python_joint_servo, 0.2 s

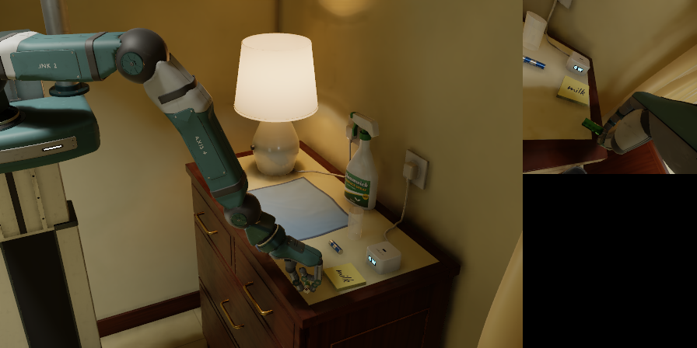R joints -56 77 79 -19 2, 411 549 54, 4 10 -99, 58 81 11, 3, tips 15 34 125, 16 59 126, 6 44 68. Torso joints 873. Camera 1211 74 828, -80 37 -47, 42 91 -1
arm.servo_j([-0.977, 1.339, 1.387, -0.337, 0.035])
arm.gripper.move(0.003)
arm.move_thumb(0.015, 0.034, 0.125)
arm.move_index(0.016, 0.059, 0.126)
arm.move_middle(0.006, 0.044, 0.068)
torso.move(0.873)

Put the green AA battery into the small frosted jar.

arm.servo_j([-0.999, 1.298, 1.443, -0.410, -0.097])
arm.gripper.move(0.000)
arm.move_thumb(0.016, 0.039, 0.124)
arm.move_index(0.016, 0.055, 0.124)
arm.move_middle(0.006, 0.044, 0.069)
